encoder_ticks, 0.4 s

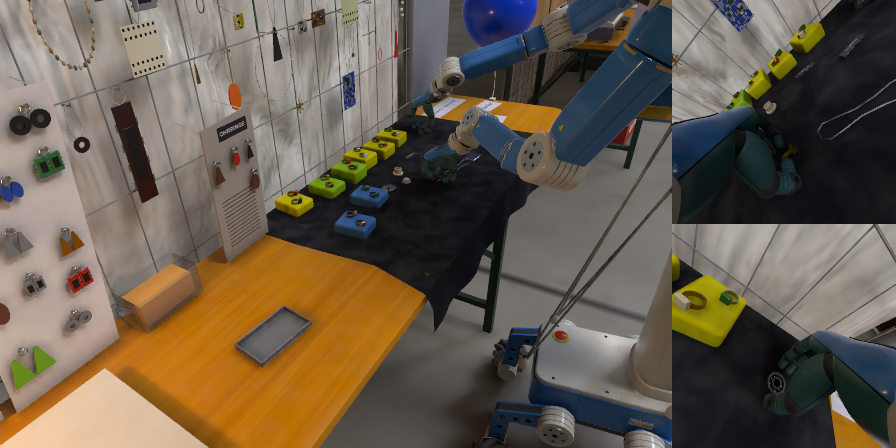R joints 32 47 -43 59 32 -43 53, 647 -435 17, -2 1 -100, 90 -44 -2, 45, tips 15 17 124, 21 77 126, 4 78 125. L joints 26 3 -55 76 -9 -65 60, 508 -92 -1, 0 0 -100, -99 12 0, 10, tips 17 -28 105, 18 -63 106, 6 -43 73. Torso joints 712. Base. Camera 240 1106 659, 37 -75 -54, -91 -40 -7
2411,2580,1562,2722,2410,1559,2651,45,15,17,124,21,77,126,4,78,125,2345,2079,1423,2908,1947,1303,2725,10,17,-28,105,18,-63,106,6,-43,73,712,0,0,2048

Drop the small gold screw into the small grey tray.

2415,2573,1562,2705,2412,1567,2643,47,15,16,124,21,77,126,4,78,125,2347,2074,1424,2894,1946,1311,2726,15,17,-26,106,17,-68,108,6,-44,74,712,0,0,2048
